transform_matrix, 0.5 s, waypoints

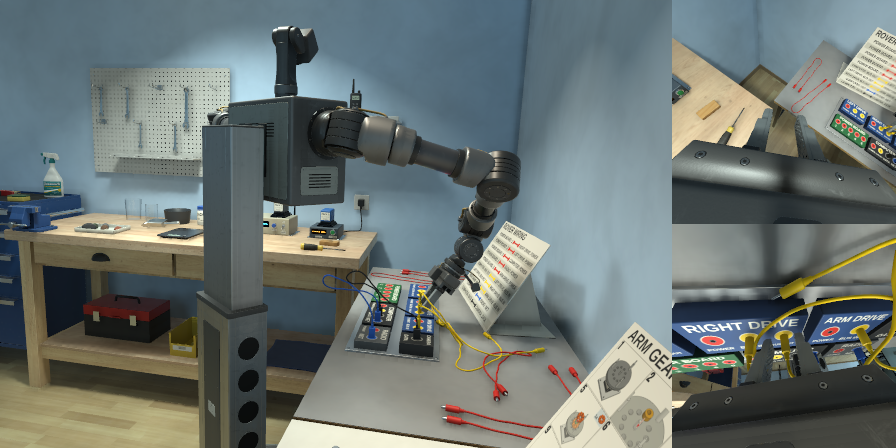R 361 -279 59, -48 32 -82, -56 -83 0, 30. L 474 365 426, 64 -29 -71, -42 -91 0, 32. Base. Camera -670 -1163 513, 61 78 -16, 79 -61 3
right matrix: 0.674 -0.565 -0.477 0.361 -0.463 -0.825 0.323 -0.279 -0.576 0.003 -0.818 0.059; gripper: 0.030
left matrix: 0.642 -0.416 0.644 0.474 -0.295 -0.909 -0.293 0.365 0.708 -0.002 -0.707 0.426; gripper: 0.032
base: 0.000 0.000 0.000

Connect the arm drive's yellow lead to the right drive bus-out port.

right matrix: 0.674 -0.565 -0.476 0.396 -0.464 -0.825 0.323 -0.301 -0.575 0.003 -0.818 0.120
left matrix: 0.642 -0.416 0.644 0.474 -0.295 -0.909 -0.293 0.366 0.708 -0.002 -0.707 0.425
